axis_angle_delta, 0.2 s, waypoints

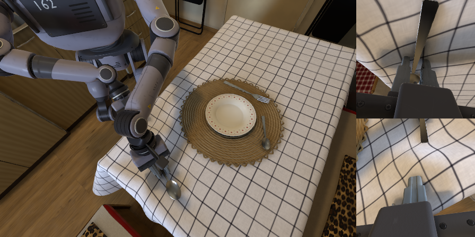R 497 178 20, 63 33 -70, 47 -88 0, 0. L 673 233 19, 37 16 -91, -39 92 0, 20. Camera 787 311 538, -49 0 -87, 16 98 -8

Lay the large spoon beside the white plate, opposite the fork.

right position: -0.1 -0.1 -0.4; rotation: -0.52 0.85 -0.02 0.5
left position: 0.1 0.0 0.0; rotation: -0.15 0.99 0.05 0.2; gripper: 0.0
